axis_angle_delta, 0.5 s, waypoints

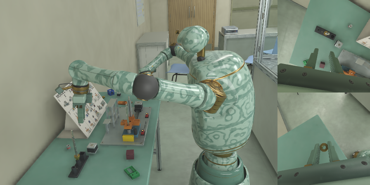R 415 -457 72, -19 -55 -81, -94 33 0, 23. L 643 313 252, 13 3 -99, 21 -98 0, 32. Base. Camera 234 1140 704, 17 -91 -37, -99 -15 -8

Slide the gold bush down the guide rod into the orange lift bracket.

right position: 1.5 12.5 5.4; rotation: 0.00 0.00 1.00 24.2; gripper: 1.8
left position: 4.0 0.1 -3.3; rotation: 0.18 -0.97 0.16 3.8
base: 0.0 0.0 0.0
